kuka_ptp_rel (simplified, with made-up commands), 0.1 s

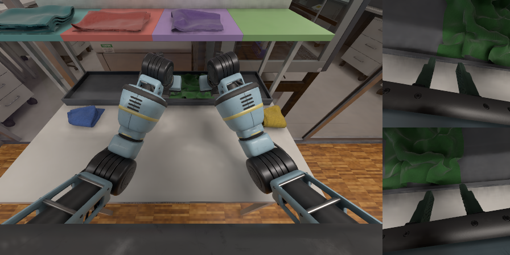R joints 79 -5 -23 79 3 -93 16, 695 -82 905, 58 4 -82, 12 -99 4, 50. L joints 78 -5 -22 80 1 -94 19, 694 91 904, 59 -1 -81, -6 -100 -3, 39. Torso joints 379. Base. Head 0 52. Camera 200 0 1274, 62 0 -78, 0 -100 0

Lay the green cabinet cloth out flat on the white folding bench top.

R: PTP_REL {A1 0.79, A2 -0.60, A3 0.21, A4 -2.24, A5 -0.16, A6 0.78, A7 0.64}
L: PTP_REL {A1 0.41, A2 -0.42, A3 0.23, A4 -1.62, A5 -0.48, A6 0.68, A7 0.98}
